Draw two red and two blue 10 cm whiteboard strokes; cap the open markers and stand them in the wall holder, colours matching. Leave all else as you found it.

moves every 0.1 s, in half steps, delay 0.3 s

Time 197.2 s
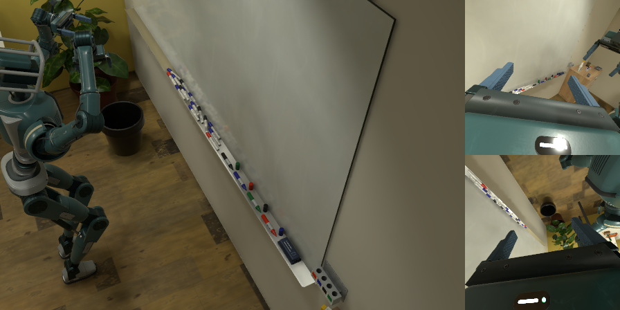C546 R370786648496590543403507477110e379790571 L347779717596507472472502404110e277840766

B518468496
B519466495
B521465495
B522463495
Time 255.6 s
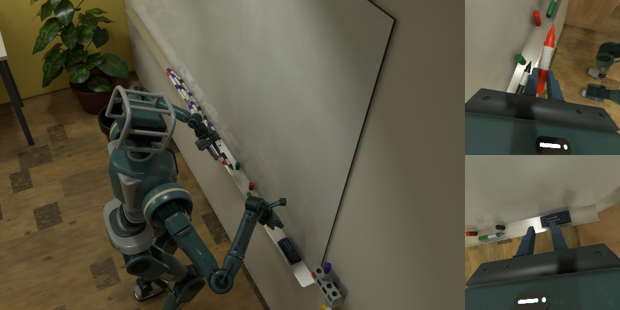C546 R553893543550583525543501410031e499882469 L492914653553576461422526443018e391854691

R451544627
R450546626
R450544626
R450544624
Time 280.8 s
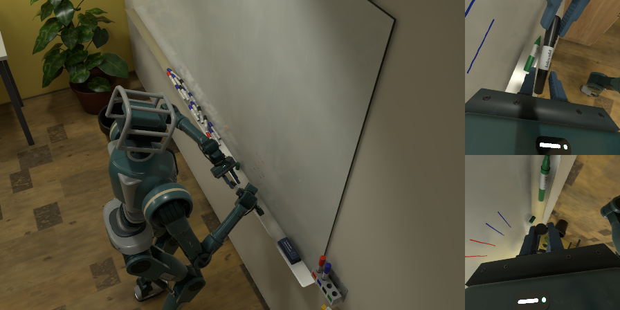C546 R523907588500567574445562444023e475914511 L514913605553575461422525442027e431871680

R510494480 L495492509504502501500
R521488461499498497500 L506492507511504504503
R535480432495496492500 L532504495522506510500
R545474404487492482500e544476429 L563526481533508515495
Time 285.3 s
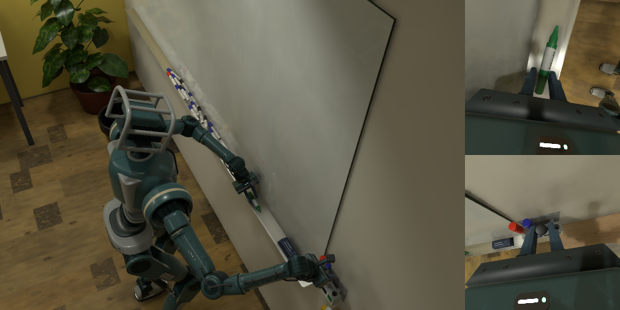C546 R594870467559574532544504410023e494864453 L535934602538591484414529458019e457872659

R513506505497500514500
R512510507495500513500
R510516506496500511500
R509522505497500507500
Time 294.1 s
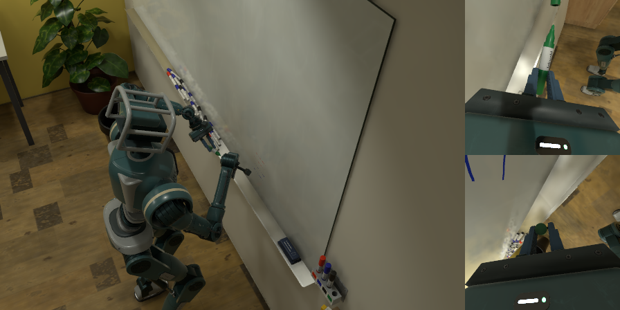C546 R510909625508579561469560426023e482908534 L489914657554574460422525443018e389853691

R498488482511510515500 L510500478
R501496492505504508500 L505500493
R501498498501502503500
L500500500
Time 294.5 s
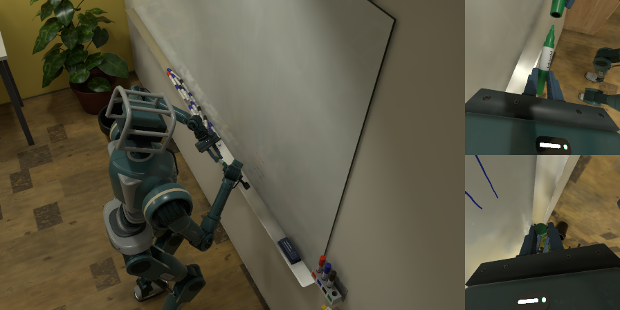C546 R509904617502569572446562443023e475912529 L495913644554574460422525443018e396855691

hold
R499500502
R497502507
R495504513
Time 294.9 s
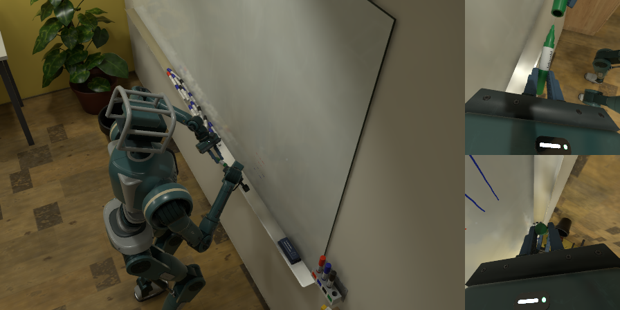C546 R509904617502568573444561444023e474912529 L495913644554574460422525443018e397856691

R490506522
R487508527
R485512528
R483512528
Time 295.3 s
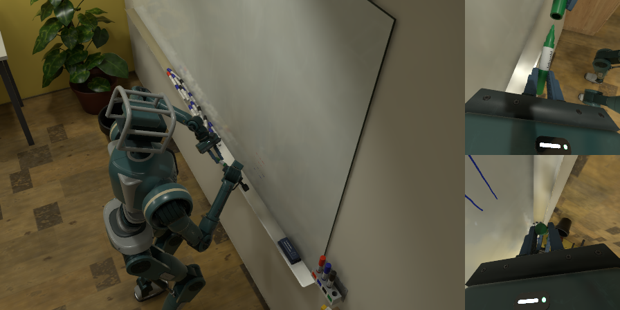C546 R508904619502568573444561444023e474912531 L495913644554574460422525443018e397856691

R484510524
R488510521
R489508517e502498501
R490506515e510496495
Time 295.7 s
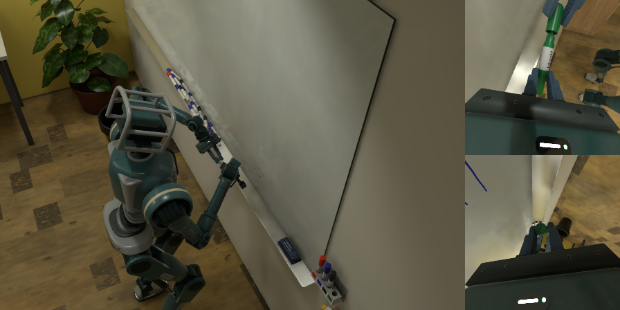C546 R505906625502568573444561444023e472912534 L495913644554574460422525443018e397856691

R491506514
R493506512
R496502505
R501498496
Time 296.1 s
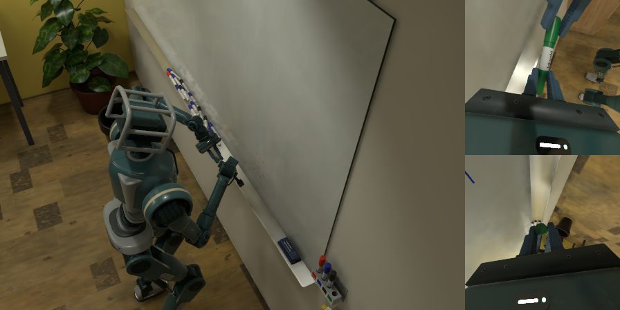C546 R503908628502568573444561444023e473911533 L495914645554575460422525443018e396855691

R504496491
R505494491
R505496493
hold
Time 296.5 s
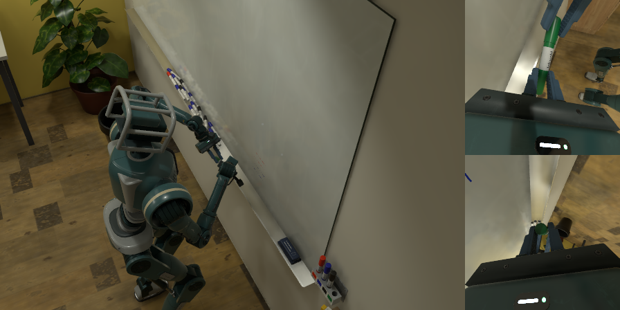C546 R503908627502568573444561444023e473911533 L495914644553575461422525443018e397855691

hold
hold
L499502502500500500514
L499502502500500500509
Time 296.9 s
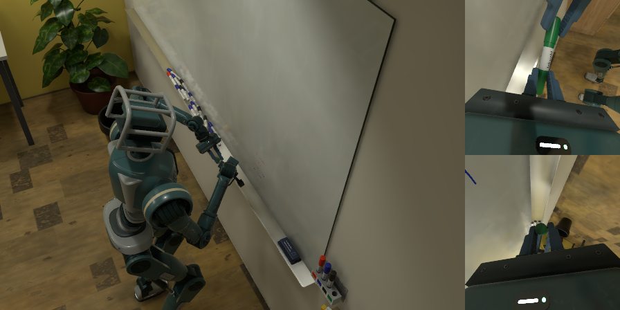C546 R504907626502568573444561444023e473911533 L496913643554574460422525443018e397855691

R501500498502500501500
R500500500
L497498501
R503498497 L494492504
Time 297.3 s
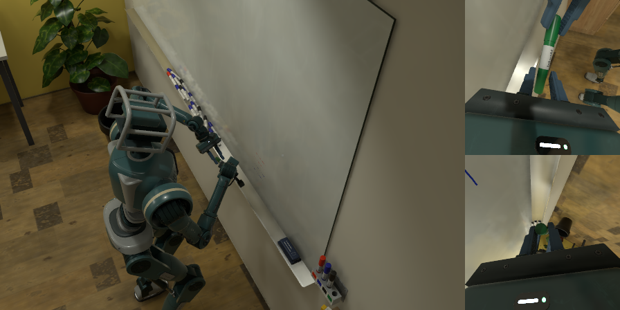C546 R504907626502568573444561444023e473911532 L496913644554574460422525443027e397855691

R511494483 L489480502504502500500
R521490461498500499500 L483466494511504500500
R534484434496498494500 L483456476521508502500
R546478408492494488500 L487452455531512503500
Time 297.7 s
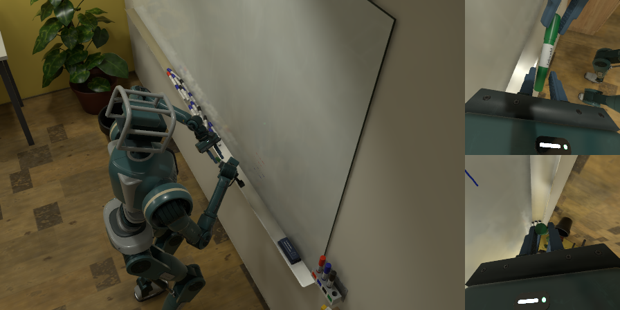C546 R505907625502568573444562444023e474911532 L494912644553575461422526444027e395854692

R554474388488490480500 L494458448533512504500
R558472377485488477500 L500470461527508502500
R559470373484488475500 L500482478516504502500
R559468373483486472500e552474409
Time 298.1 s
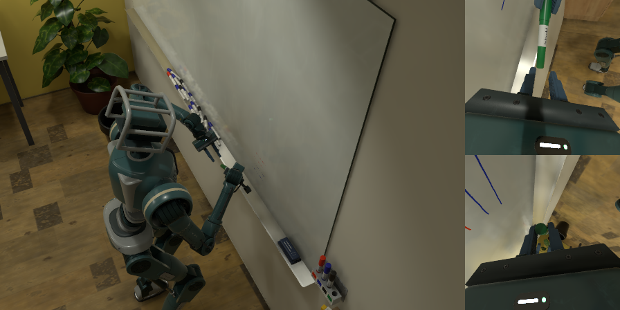C546 R514902607505571570452563439023e480911521 L492902636550582472418535455027e400852692

R558468370483486472500e557458385
R561468369482488474500e549448377
R561470369482488474500e535434370
R560470371482486474500e514436379
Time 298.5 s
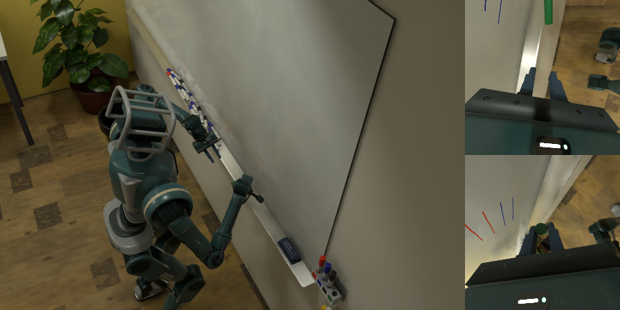C546 R526896580513577562470563428023e491906501 L491900633549584477417537459027e404853692

R560468371483486472500
R560468371483488472500
R560468371483488472500
R561468369482488474500
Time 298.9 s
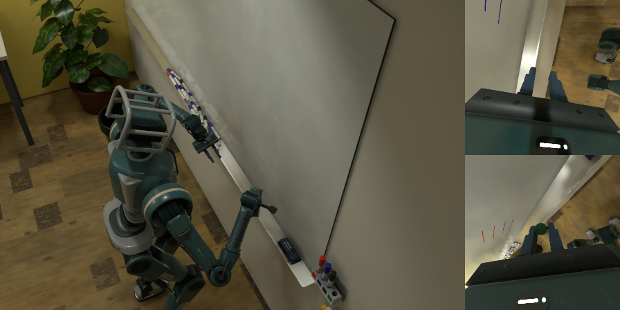C546 R538889553523581554490557419023e494893476 L492900633549584477417537459027e404852692

R561468367482488474500e472468444
R561468369483488472500e473478460
R560468371483488472500
R561466374483488472500
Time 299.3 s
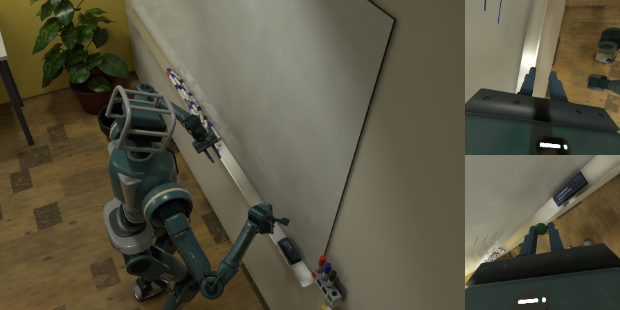C546 R551882525535581547508547412023e488884461 L491900633549584477417537459027e404852692

R561466374482490474500
R562468372482490474500
R563470370483488472500
R564468372483488472500
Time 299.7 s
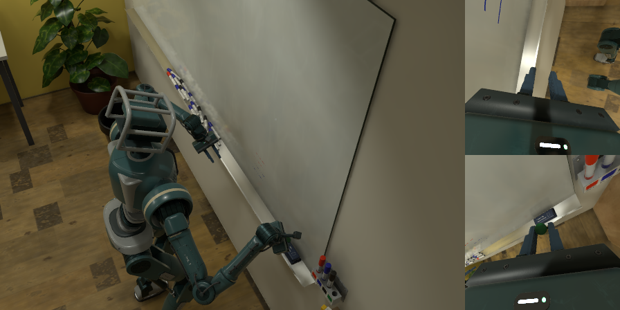C546 R563875498547578541524533409023e484880455 L491900633549584477417537459027e404852692

R563468379482490474500
R563470387484490475500e519470495
R564478407487492478500e524468499
R564488434489494483500
